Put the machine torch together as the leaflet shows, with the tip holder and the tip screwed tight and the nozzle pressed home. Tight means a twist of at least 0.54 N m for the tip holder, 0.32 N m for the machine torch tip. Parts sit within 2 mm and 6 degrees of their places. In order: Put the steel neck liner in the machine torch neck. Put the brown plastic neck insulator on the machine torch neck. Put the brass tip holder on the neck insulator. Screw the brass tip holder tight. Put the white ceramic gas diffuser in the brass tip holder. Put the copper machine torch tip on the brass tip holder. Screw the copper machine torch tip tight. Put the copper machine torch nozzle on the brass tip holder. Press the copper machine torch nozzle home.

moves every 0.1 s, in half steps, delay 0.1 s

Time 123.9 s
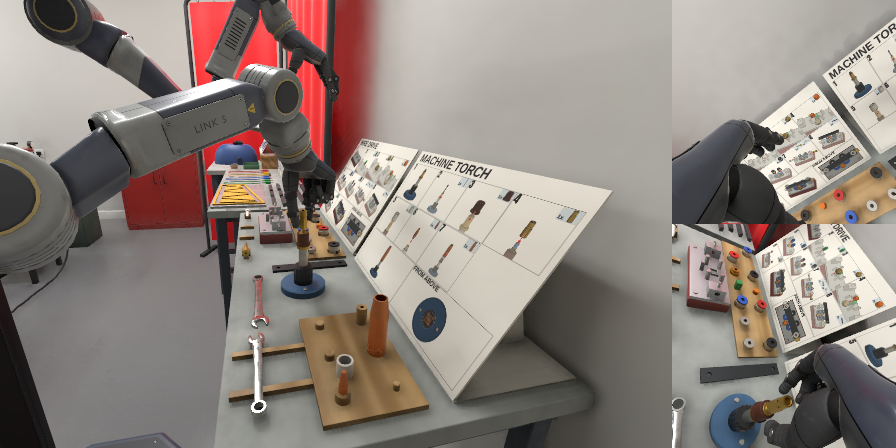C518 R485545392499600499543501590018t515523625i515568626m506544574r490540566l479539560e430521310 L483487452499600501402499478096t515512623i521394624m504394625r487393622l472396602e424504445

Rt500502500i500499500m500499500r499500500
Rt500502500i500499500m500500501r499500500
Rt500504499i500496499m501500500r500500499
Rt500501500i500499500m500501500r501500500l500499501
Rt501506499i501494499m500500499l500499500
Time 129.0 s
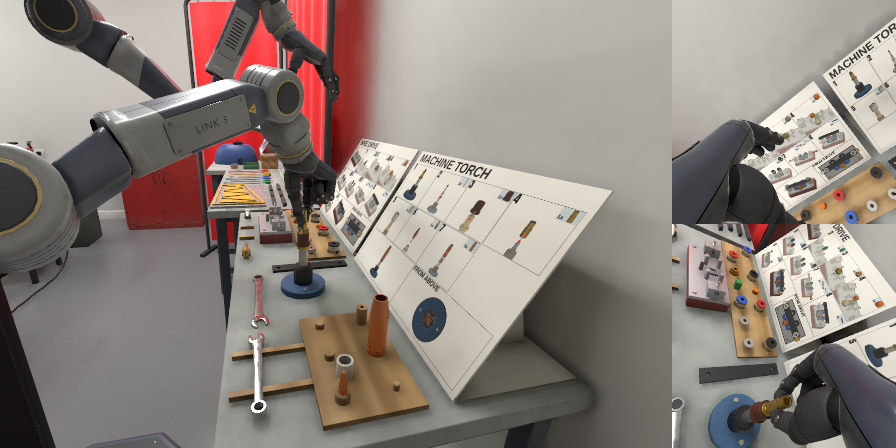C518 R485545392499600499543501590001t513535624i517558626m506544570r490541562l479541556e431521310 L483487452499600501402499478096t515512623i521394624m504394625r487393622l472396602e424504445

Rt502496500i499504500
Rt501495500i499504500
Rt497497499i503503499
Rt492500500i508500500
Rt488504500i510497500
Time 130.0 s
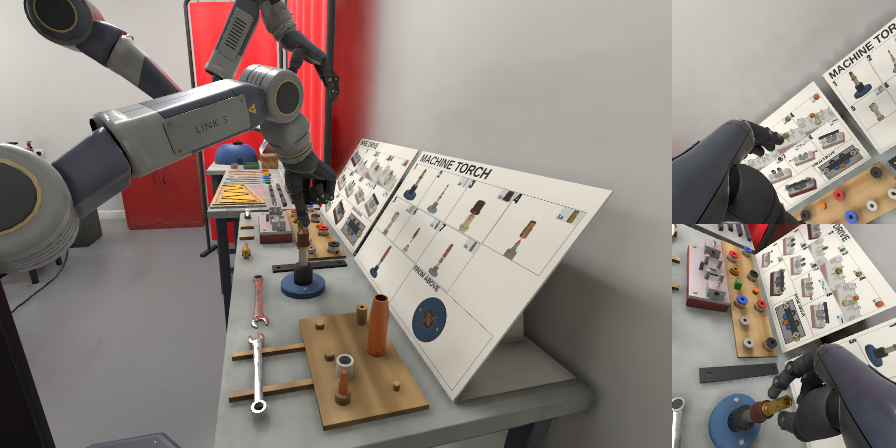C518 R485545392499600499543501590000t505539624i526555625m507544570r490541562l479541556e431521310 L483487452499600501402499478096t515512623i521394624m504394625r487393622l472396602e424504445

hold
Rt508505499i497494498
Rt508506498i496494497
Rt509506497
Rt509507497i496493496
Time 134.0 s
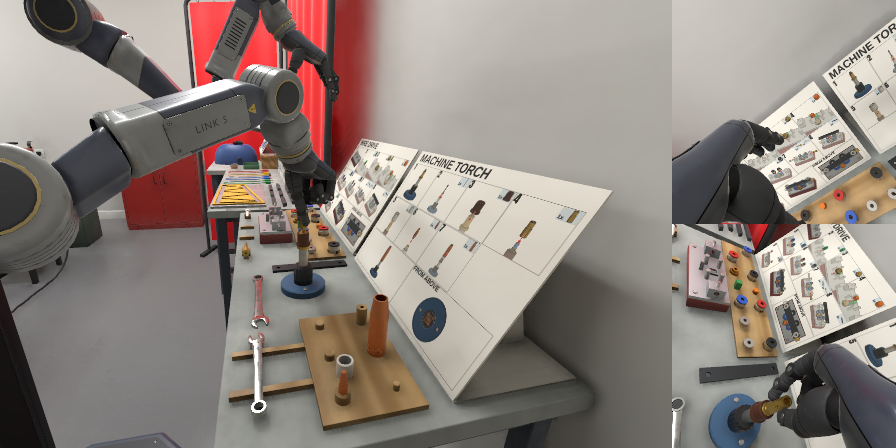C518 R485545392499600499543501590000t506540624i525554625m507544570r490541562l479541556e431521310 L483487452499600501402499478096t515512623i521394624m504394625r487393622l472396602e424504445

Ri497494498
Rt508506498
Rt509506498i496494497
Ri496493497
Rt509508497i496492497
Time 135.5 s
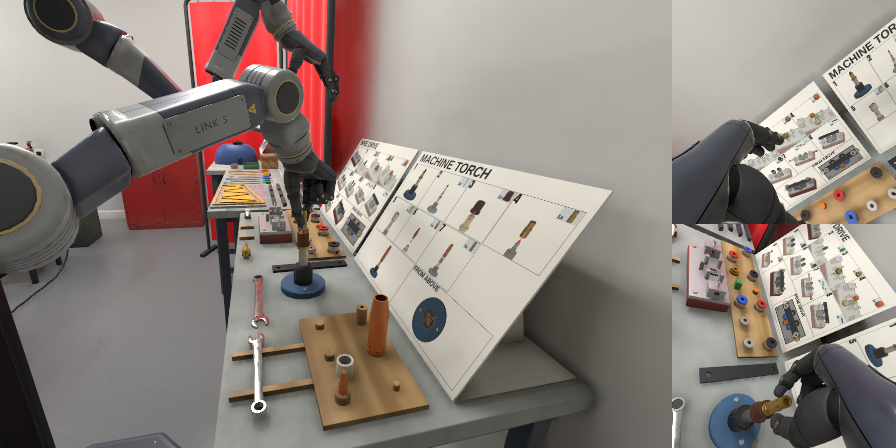C518 R485545392499600499543501590006t509532624i522562626m507544570r490541562l479541556e431521310 L483487452499600501402499478096t515512623i521394624m504394625r487393622l472396602e424504445

Rt502508499i499492498
Rt507509499i495490498
Rt508509499i495491498
Rt508505500i496494499
R498500498t508505499i497495498
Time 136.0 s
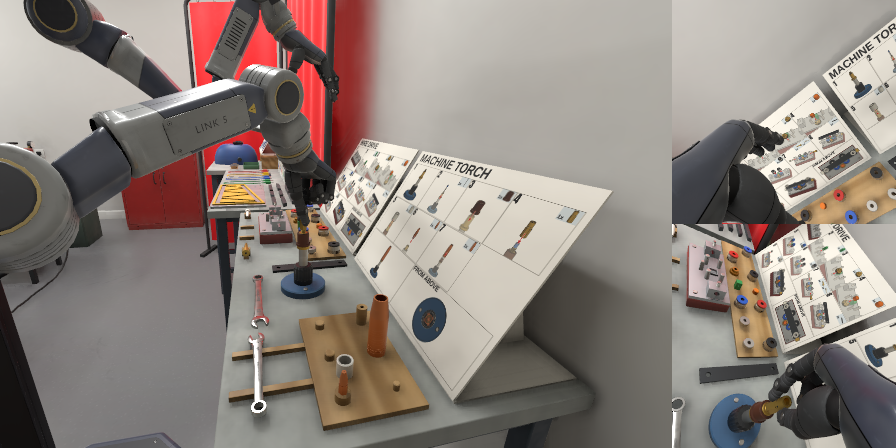C518 R485545392499600499543501590000t506540624i525554625m507544570r490541562l479541556e431521310 L483487452499600501402499478096t515512623i521394624m504394625r487393622l472396602e424504445

Rt509505498i497494497
Rt509506498i497494497
Rt509507498i496493497
Rt509508498i496492497
Rt509508497
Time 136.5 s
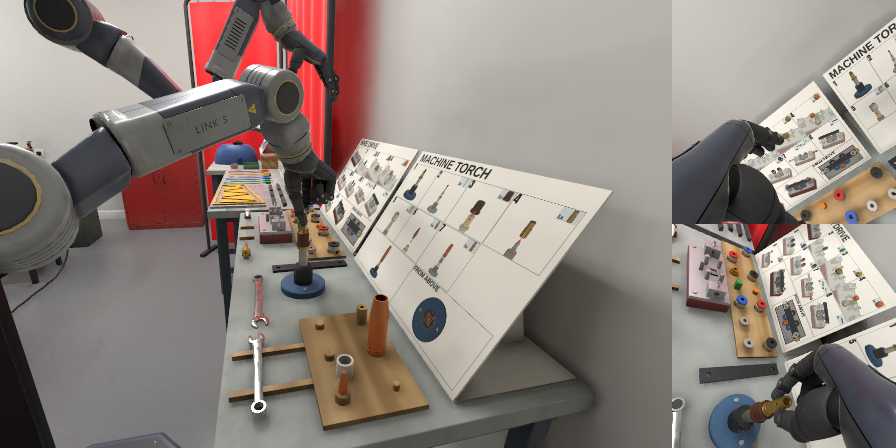C518 R485545392499600499543501590000t510537624i521557626m507544570r490541562l479541556e431521310 L483487452499600501402499478096t515512623i521394624m504394625r487393622l472396602e424504445

Ri498491497
hold
Rt503498500i499502500
Rt502495500i499505500
Rt500496500i501504500
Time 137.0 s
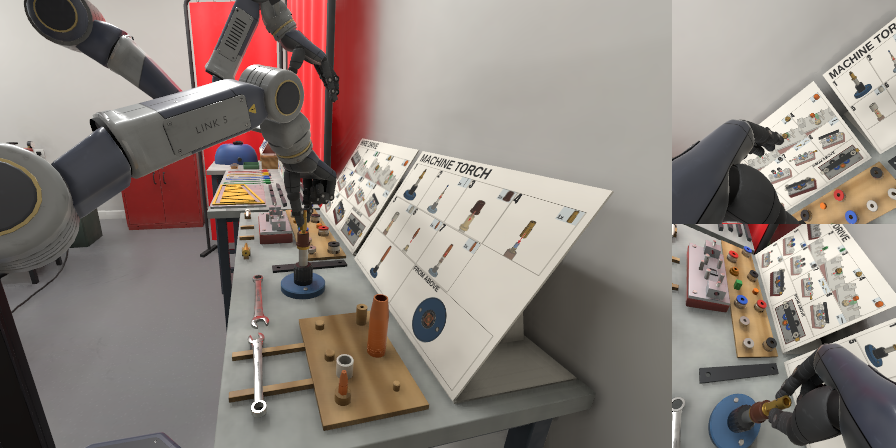C518 R485545392499600499543501590002t515535624i516559626m507544570r490541562l479541556e431521310 L483487452499600501402499478096t515512623i521394624m504394625r487393622l472396602e424504445

Rt495498500i505502500
Rt490502500i509498500
Rt488505500i510495500
Rt492506499i507494499
Rt499507499i501493498
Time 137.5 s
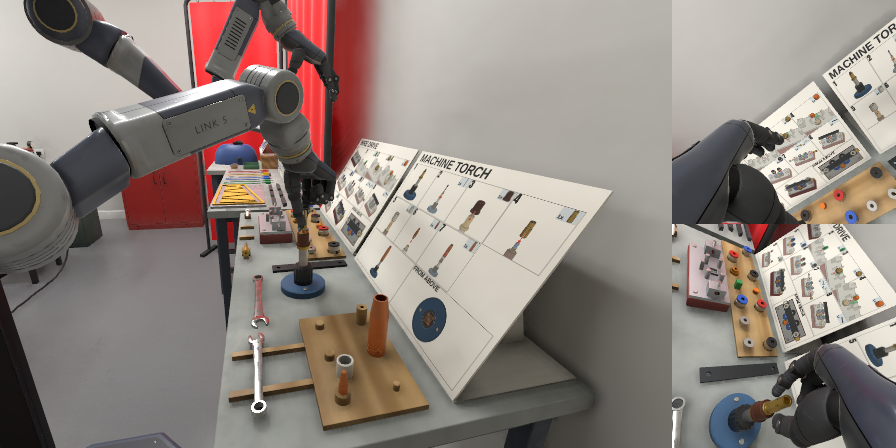C518 R485545391499600499543501590004t507533625i525560626m507544570r490541562l479541556e430521310 L483487452499600501402499478096t515512623i521394624m504394625r487393622l472396602e424504445

Rt506509499i497491498
Rt508510499i495490498
Rt508505500i496494499
Rt508505499
Ri496494497
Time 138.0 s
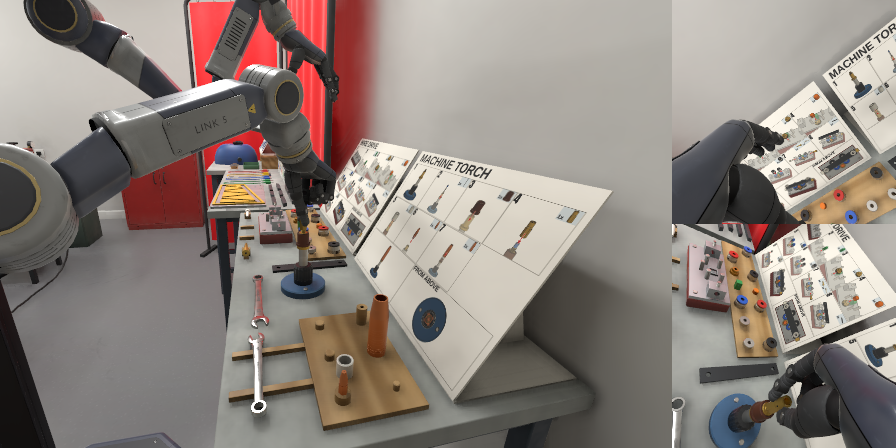C518 R485545392499600499543501590000t506540624i525554626m507544570r490541562l479541556e430521310 L483487452499600501402499478096t515512623i521394624m504394625r487393622l472396602e424504445

Rt508506498
Rt509506498i496493497
Rt509507497
Rt509508497i497492497
Rt508509497i497491497
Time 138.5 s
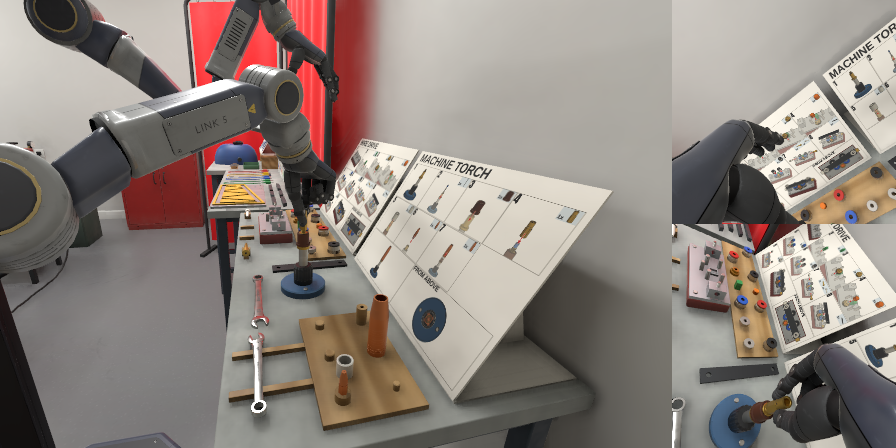C518 R485545392499600499543501590000t510536624i520557626m507544570r490541562l479541556e431521310 L483487452499600501402499478096t515512623i521394624m504394625r487393622l472396602e424504445

hold
Rt503499500i498501500
Rt502496500i499504500
Rt501495499i500504499
Rt497497499i503503499
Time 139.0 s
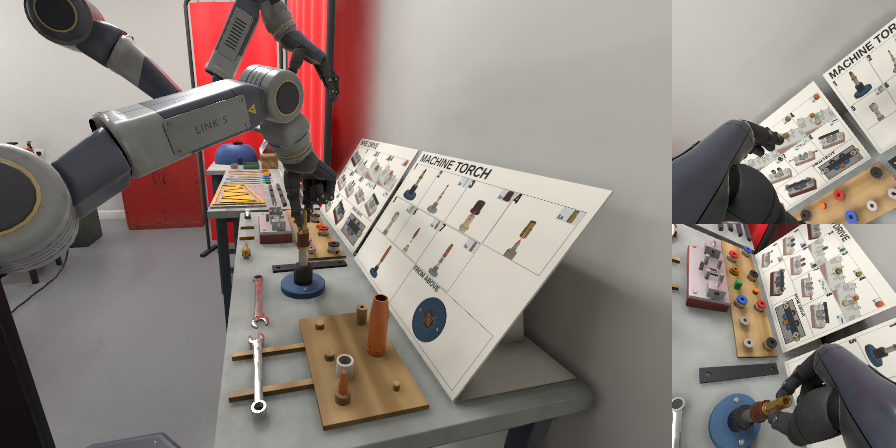C518 R485545392499600499543501590004t515534625i515561626m507544570r490541562l479541556e430521310 L483487452499600501402499478096t515512623i521394624m504394625r487393622l472396602e424504445

Rt492500500i508500500
Rt489504500i511496500
Rt490506500i509494500
Rt496507500i503494499
Rt503509500i497492499
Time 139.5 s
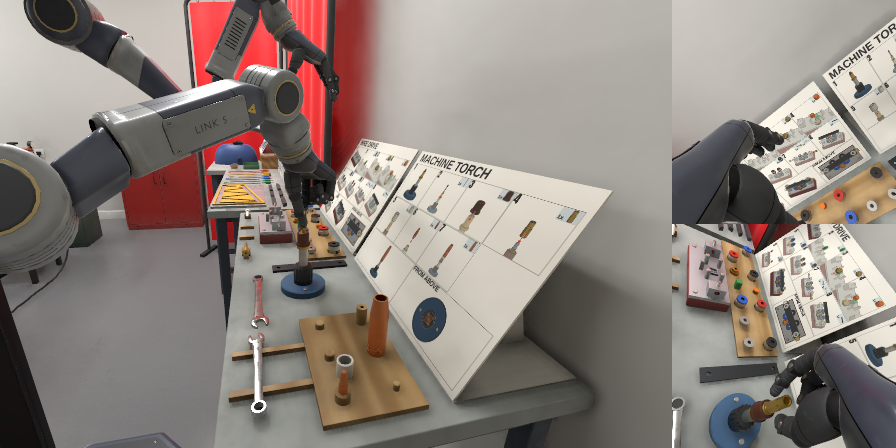C518 R485545392499600499543501590003t505534624i527559626m507544570r490541562l479541556e430521310 L483487452499600501402499478096t515512623i521394624m504394625r487393622l472396602e424504445

Rt508510499i495490498
Rt509506499i496493498
hold
Rt508505499i497494498
Rt508505498i496494497
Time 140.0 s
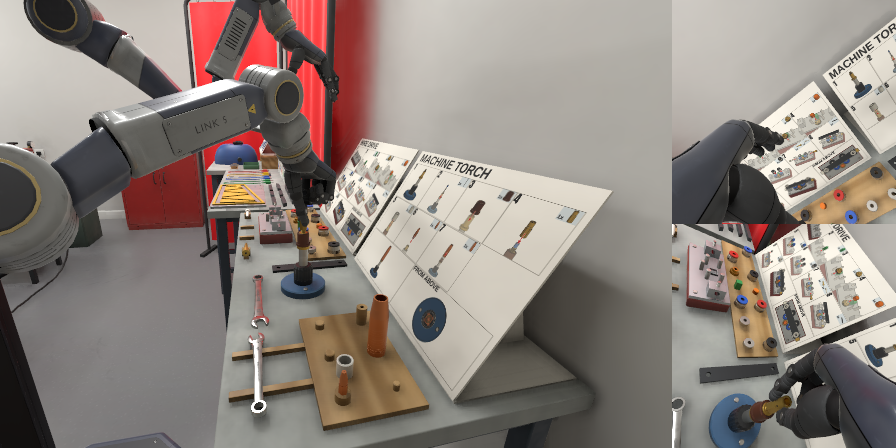C518 R485545392499600499543501590000t507539624i524555626m507544570r490541562l479541556e430521310 L483487452499600501402499478096t515512623i521394624m504394625r487393622l472396602e424504445

Rt509506498
Ri496493497
Rt509508497i497492497
Ri497491497
Rt508510497
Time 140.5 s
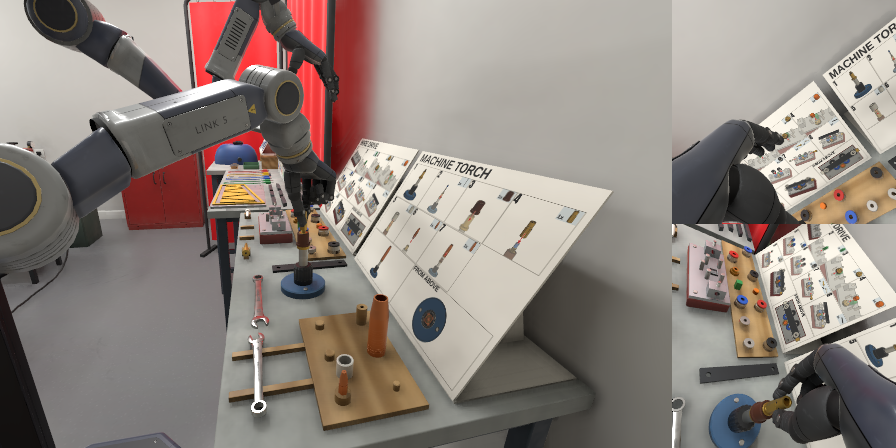C518 R485545392499600499543501590000t511536624i519558626m507544570r490541562l479541556e430521310 L483487452499600501402499478096t515512623i521394624m504394625r487393622l472396602e424504445

Rt504500500i498500500
Rt502497500i499503500
Rt501495499i499504499
Rt499496499i502503499
R498500500t494499500i506501500
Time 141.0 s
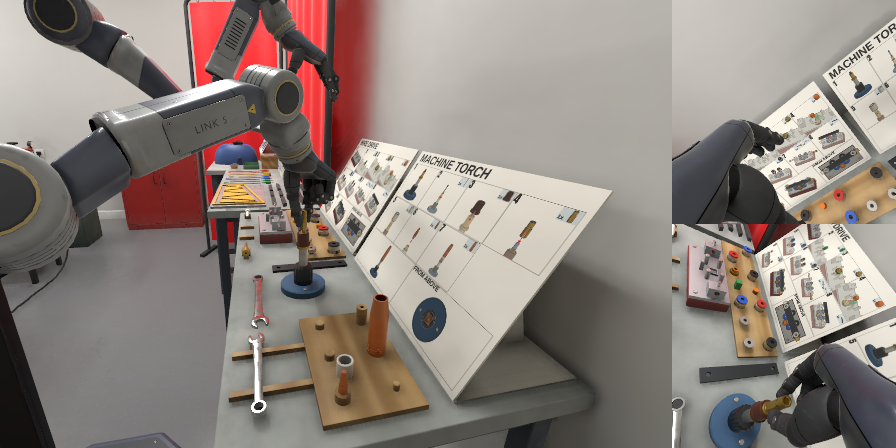C518 R485545392499600499543501590005t516533624i515561626m507544570r490541562l479541556e430521310 L483487452499600501402499478096t515512623i521394624m504394625r487393622l472396602e424504445

Rt490503500i510498500
Rt489506500i510495500
Rt494507500i506494500
Rt500508500i500493499
Rt506509499i495490498
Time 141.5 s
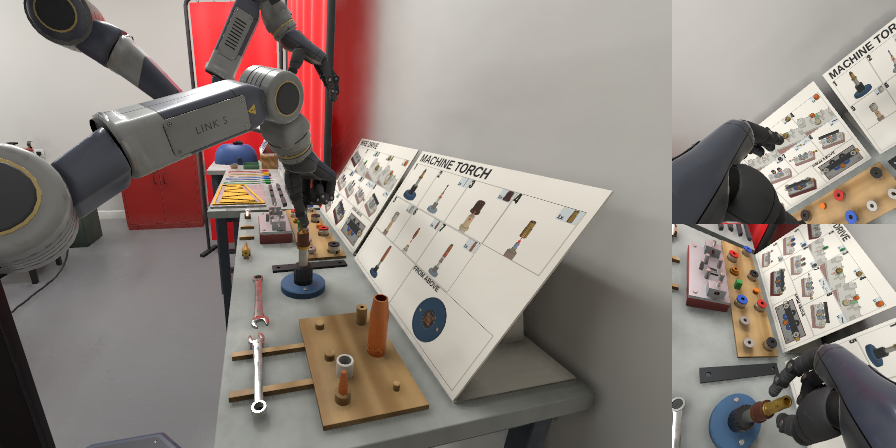C518 R485545392499600499543501590001t504536624i527558626m507544570r490541562l479541556e430521311 L483487452499600501402499478096t515512623i521394624m504394625r487393622l472396602e424504445

Rt508509498i495490497
Rt508505499i496494498
hold
hold
Rt507506499i498494498
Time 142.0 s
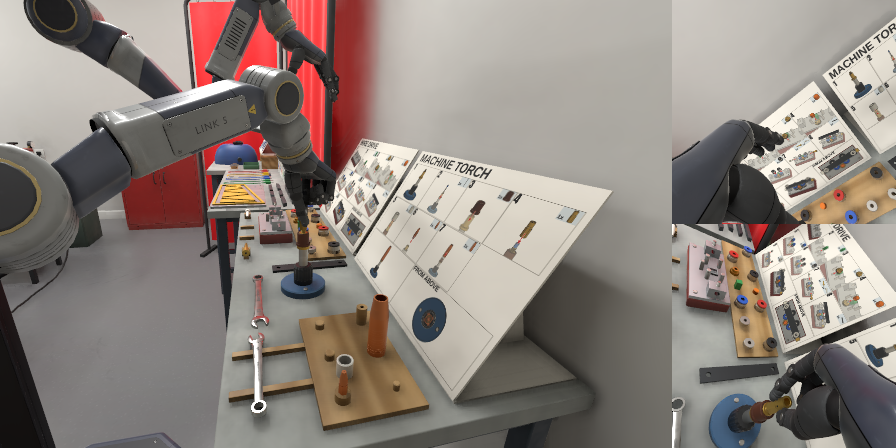C518 R485545392499600499543501590000t507539624i523555626m507544570r490541562l479541556e430521311 L483487452499600501402499478096t515512623i521394624m504394625r487393622l472396602e424504445

Rt508506499
hold
Rt508506498i498493497
hold
Ri498493497
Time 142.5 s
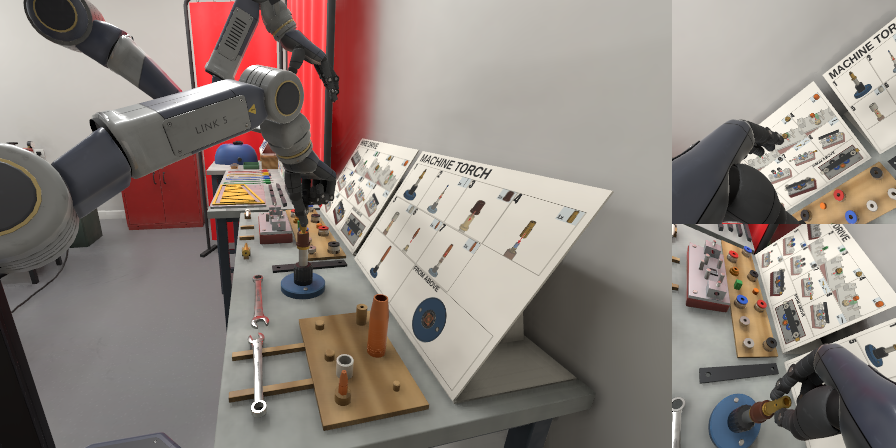C518 R485545392499600499543501590000t508538624i522556626m507544570r490541562l479541556e431521310 L483487452499600501402499478096t515512623i521394624m504394625r487393622l472396602e424504445

Rt499499500i500501500
Rt497496500i502504500
Ri503504500
Rt497499500i503502500
Rt497501500i504499500
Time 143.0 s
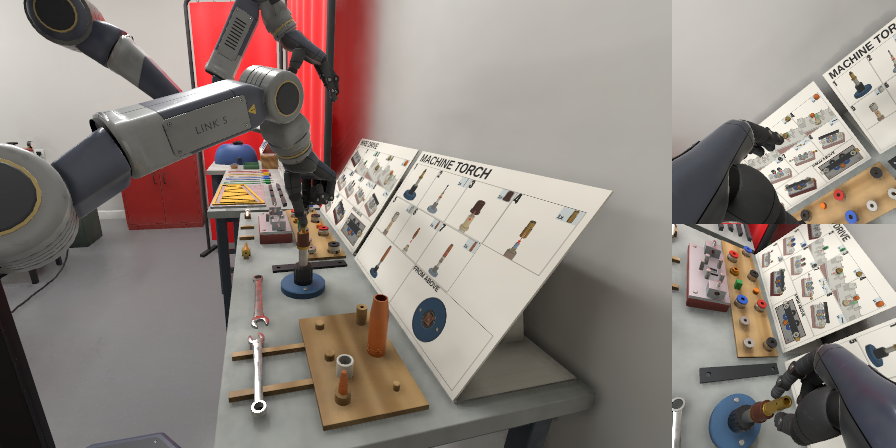C518 R485545392499600499543501590002t507535624i523559626m507544570r490541562l479541556e430521311 L483487452499600501402499478096t515512623i521394624m504394625r487393622l472396602e424504445

Rt496503500i503497500
Rt498504500i502496500
Rt501505500i499495499
Rt506507499i496492498
Rt509509498i495491497
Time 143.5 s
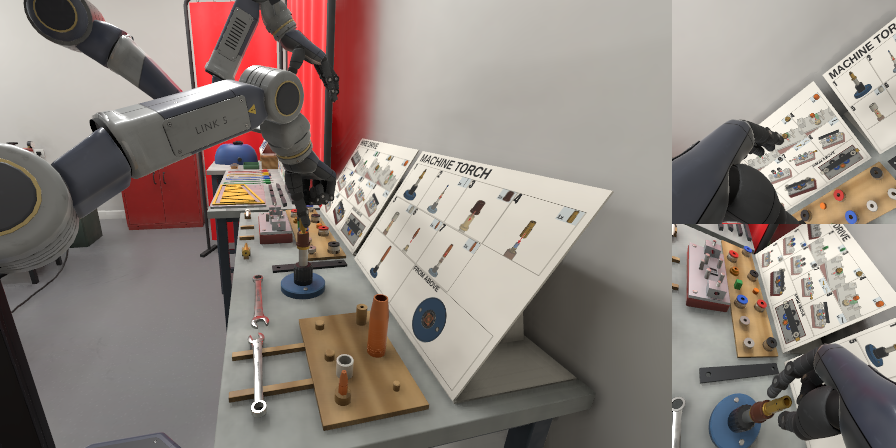C518 R485545392499600499543501590000t503538624i527556626m507544570r490541562l479541556e430521311 L483487452499600501402499478096t515512623i521394624m504394625r487393622l472396602e424504445

Rt509506499i495493498
hold
Ri498493498
Rt507506499i499493498
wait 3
Ri498493497
hold
Rt505508498i498492497
Rt501504499i500496498
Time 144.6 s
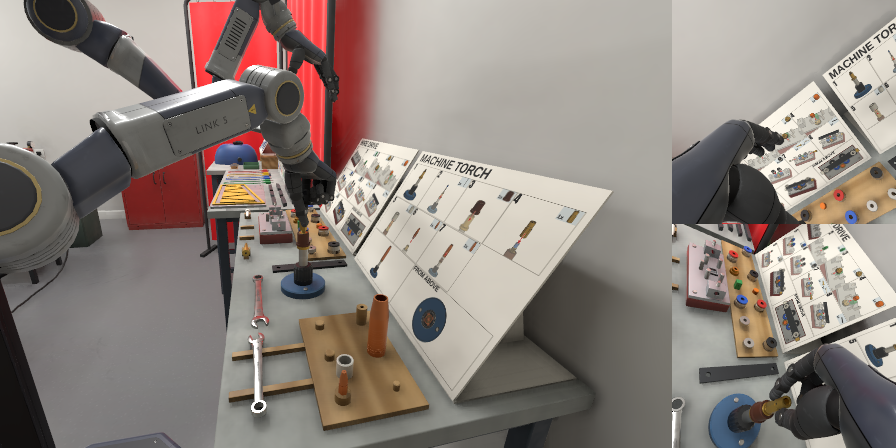C518 R485545392499600499543501590000t507538625i524556626m507544570r490541562l479541556e431521310 L483487452499600501402499478096t515512623i521394624m504394625r487393622l472396602e424504445

Rt497499499i503501499
Rt496498500i503502500
Rt499496500i500504500
Rt504494500i495505500
Rt509494500i491505500
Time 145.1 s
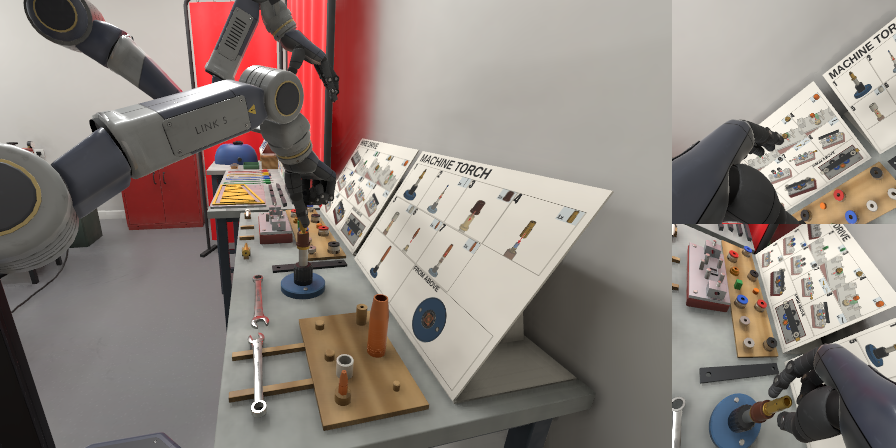C518 R485545392499600499543501590001t504535624i526559626m507544570r490541562l479541556e430521310 L483487452499600501402499478096t515512623i521394624m504394625r487393622l472396602e424504445

Rt510496500i492504500
Rt499501500i501500500m500500501
Rt502500500i497501500m500499504r500500502l500499502
Rt502499500r500499504l500498503
Rt504504500i496497500m500500503l500498504
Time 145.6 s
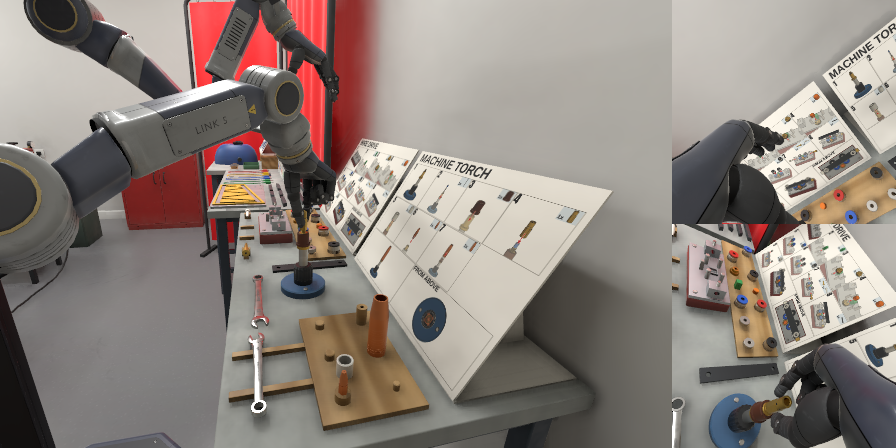C518 R485545392499600499543501590006t512532624i518563626m507543572r490541563l478540557e430521311 L483487452499600501402499478096t515512623i521394624m504394625r487393622l472396602e424504445

Rt502505500i499495500r500500502
Ri500494500
Rt501501499i500497499
Rt501505498i501493497m500500499r500500499l501501499
Rt501509497i501490496m500500497r500500497l501500497
Ri501491497l501500497
Rm500500497r500500497l501500497
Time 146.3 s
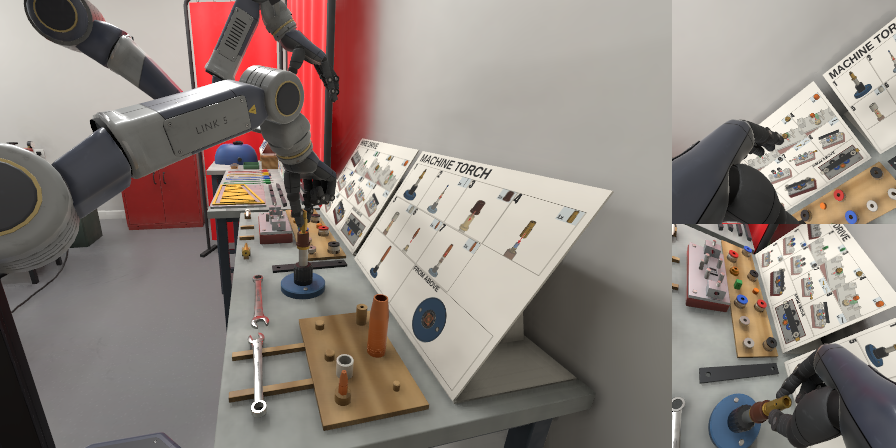C518 R485545392499600499543501590003t515534624i516559625m507544573r490540565l479539559e431521311 L483487452499600501402499478096t515512623i521394624m504394625r487393622l472396602e424504445

Rm500500497r500500497l501501497
Rm500500497
Rm500500497r500500497l500500498
Rm500500497l500500498
Rm500500497r500501497l500500498
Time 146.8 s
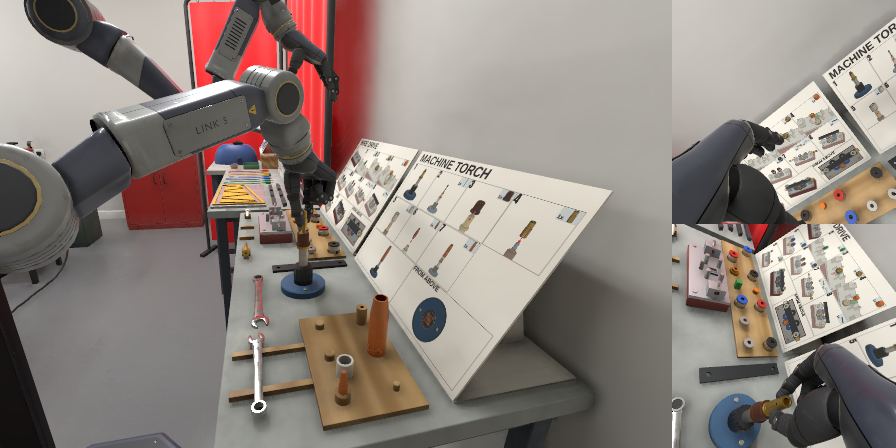C518 R485545392499600499543501590003t514534624i516560625m507544568r490540560l479540554e430521310 L483487452499600501402499478096t515512623i521394624m504394625r487393622l472396602e424504445

hold
Rm500500497r500501498l500501498
hold
hold
Rm500501499r499501499l500501499
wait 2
Rt501505498i501495498m500499501r500499501l500499501
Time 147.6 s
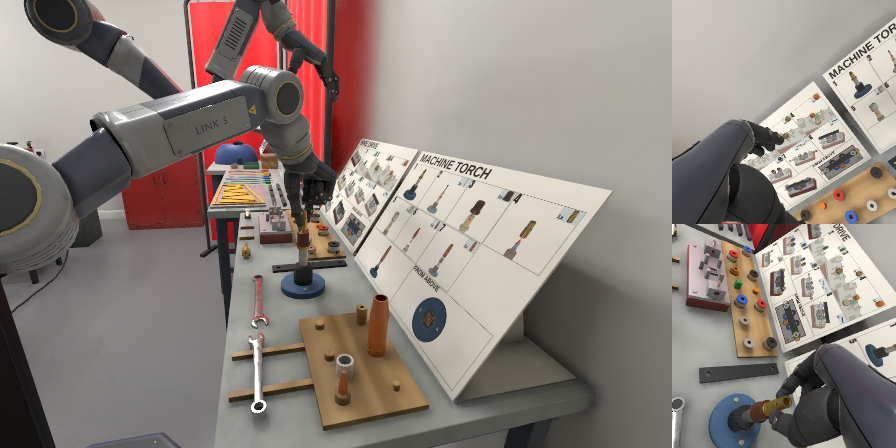C518 R485545392499600499543501590003t514534624i516560625m507545563r490542556l478541551e430521310 L483487452499600501402499478096t515512623i521394624m504394625r487393622l472396602e424504445

Rt500496500i500504500m500499502r501499502l500499502
Rt499495500i501505500m500499503r500499503l501499502
Rt495497500i505503500m500500503r500500503l501500502
Rt491501500i509499500m500500503l501500502
Rt488505500i510495500r500500502
Rt492507500i507493500m500500502
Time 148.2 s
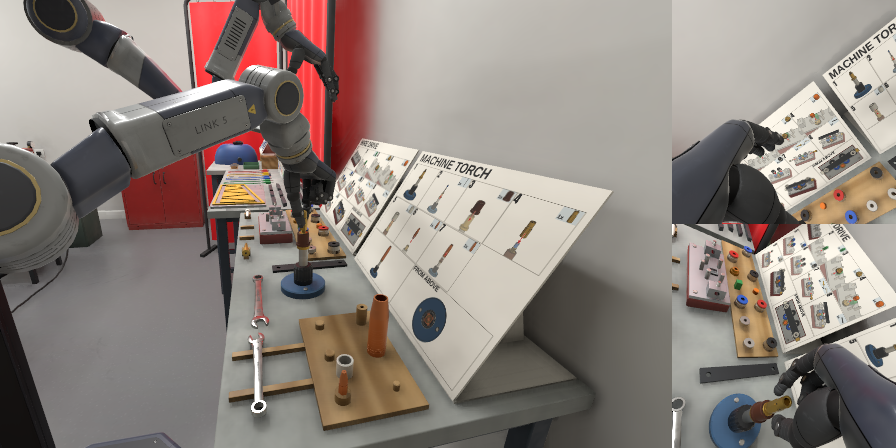C518 R485545392499600499543501590007t507531624i523563625m507544567r490541560l479540554e430521310 L483487452499600501402499478096t515512623i521394624m504394625r487393622l472396602e424504445

Rt499508500i502493500r500500501l500500501
Rt506509499i497491498r500500501
Rt508509499i494490497m500500501
Rt508505500i495494498
Rr500500501l501500501
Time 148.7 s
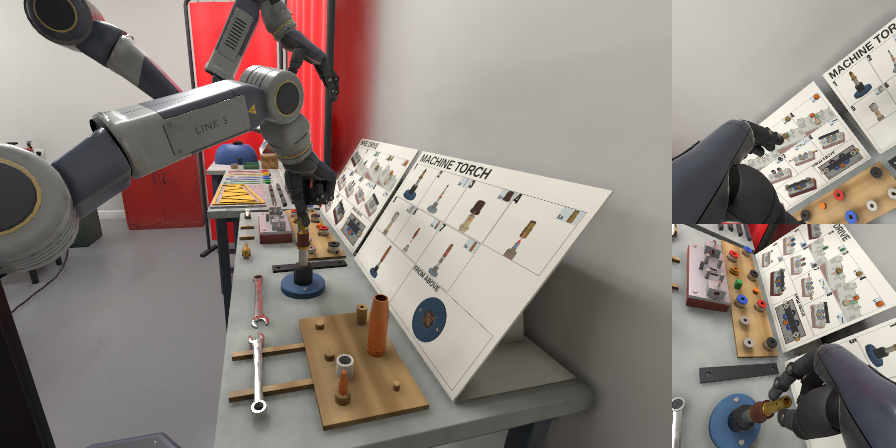C518 R485545392499600499543501590000t505539624i525555625m507544569r490541562l478540555e430521311 L483487452499600501402499478096t515512623i521394624m504394625r487393622l472396602e424504445

Rt508505499i497494498
Rt508506498
Rt509506497i497494497
Rt509506497i496494497
Rt509507497i496493497
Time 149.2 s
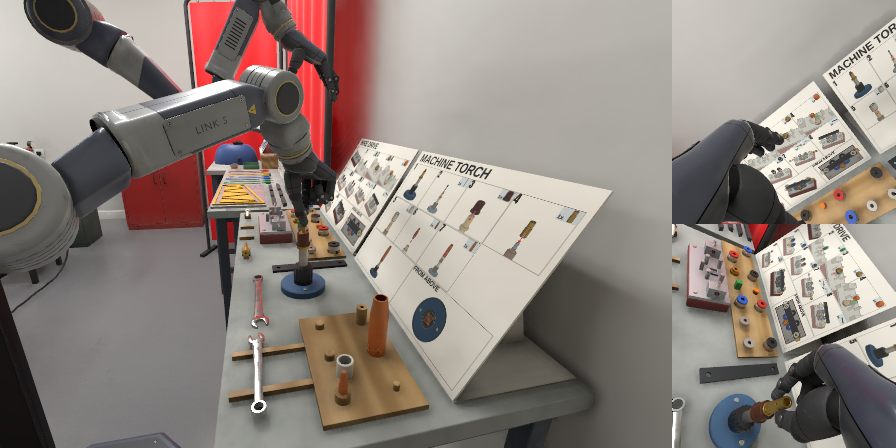C518 R485545392499600499543501590000t508537624i521557626m507544570r490541563l479540556e430521311 L483487452499600501402499478096t515512623i521394624m504394625r487393622l472396602e424504445

Rt509508497m500500501
Ri499492497
Rt503499500i498502500
Rt502496500i498505500
Rt501495500i499505500
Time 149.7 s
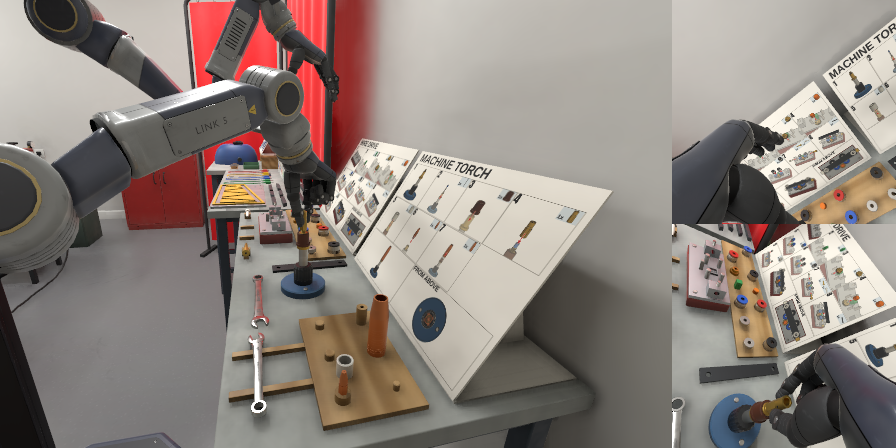C518 R485545392499600499543501590003t514534624i516560626m507544571r490541563l479540556e430521311 L483487452499600501402499478096t515512623i521394624m504394625r487393622l472396602e424504445

Rt497496500i502504500
Rt492500500i507500500
Rt488504500i511496500
Rt489506500i510494500
Rt496507500i505493499
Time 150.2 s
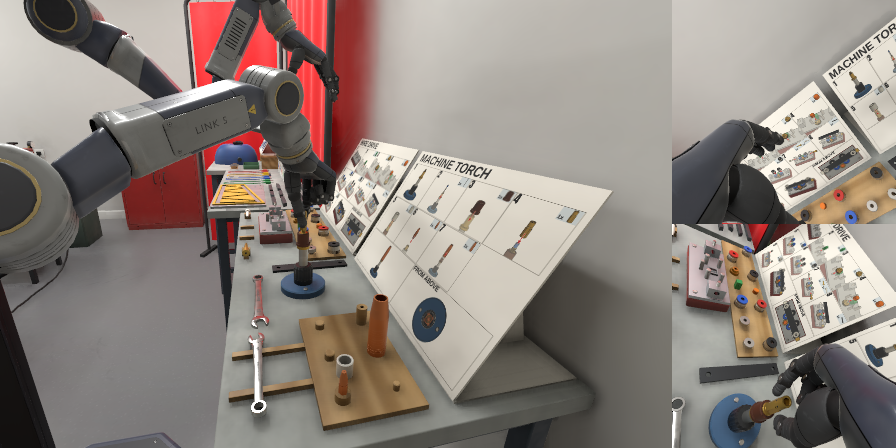C518 R485545392499600499543501590005t505532624i525561626m507544571r490541563l479540556e430521310 L483487452499600501402499478096t515512623i521394624m504394625r487393622l472396602e424504445

Rt503508499i499492498
Rt508510499i495490498
Rt509506500
Rt507504500i496495499
Rt507504499
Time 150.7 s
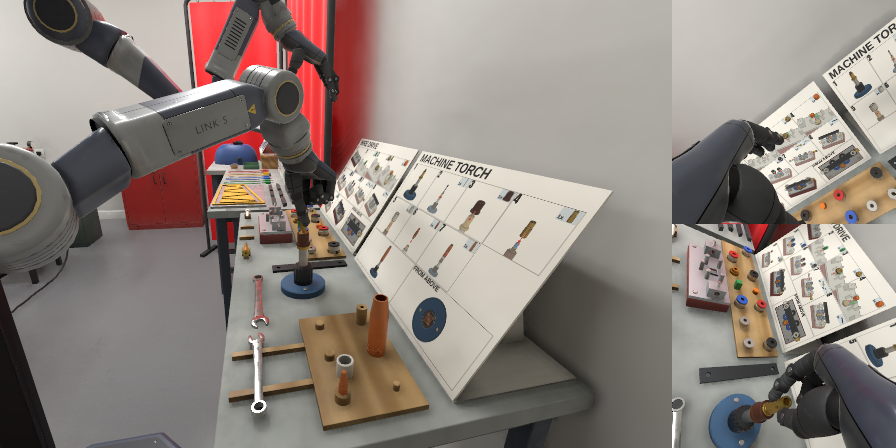C518 R485545392499600499543501590000t506540624i525554625m507544571r490541563l479540556e430521311 L483487452499600501402499478096t515512623i521394624m504394625r487393622l472396602e424504445

Rt508505498i497495497
Rt508505498i496495497
Rt509506498i496495497
Rt509507497i496494497
Rt509508497i497493497
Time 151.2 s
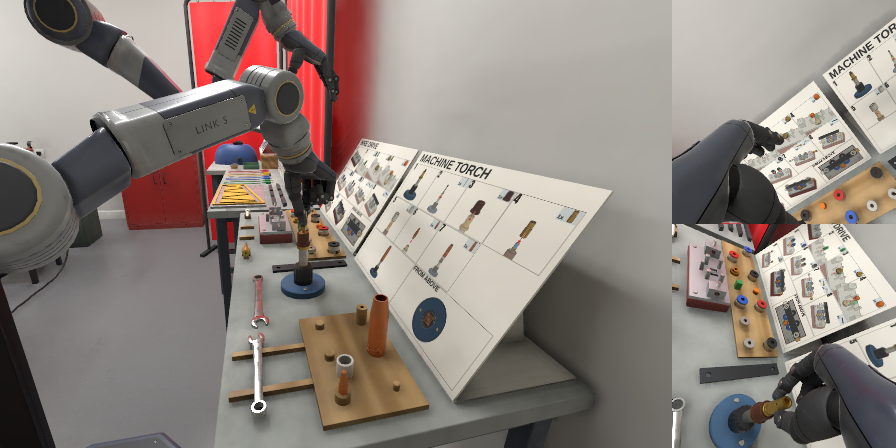C518 R485545392499600499543501590000t510536624i520557625m507544571r490541563l479540556e431521311 L483487452499600501402499478096t515512623i521394624m504394625r487393622l472396602e424504445

hold
Rt504499500i498501500
Rt502497500i499504500
Rt502495500i499505500
Rt499496500i501504500
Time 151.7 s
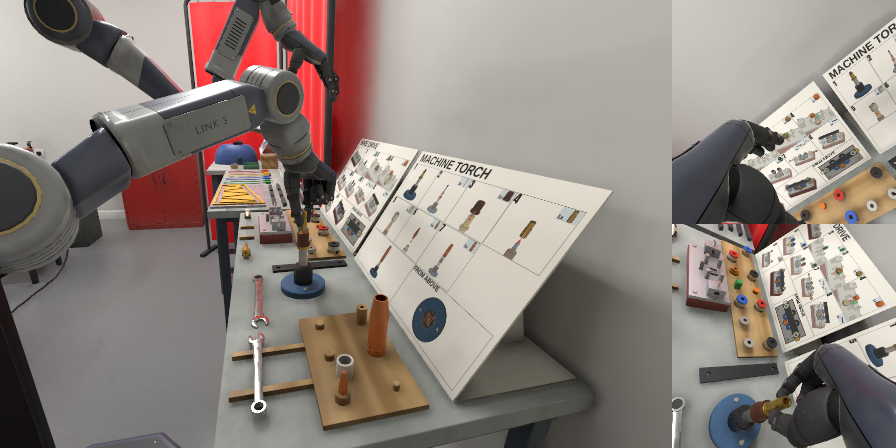C518 R485545392499600499543501590005t515533624i516561625m507544571r490541563l479540556e430521311 L483487452499600501402499478096t515512623i521394624m504394625r487393622l472396602e424504445

Rt494498500i505502500
Rt489502500i510498500
Rt488506500i511494500
Rt493507500i507493500
Rt500508499i501493499
